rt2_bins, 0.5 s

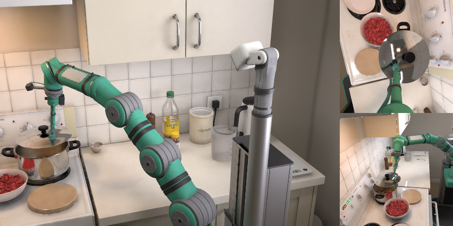R 451 -621 205, 11 -18 -98, -1 -98 18, 0. Camera 459 1036 952, -28 -88 -37, -95 30 0

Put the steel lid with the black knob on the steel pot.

0 141 110 107 128 128 128 255
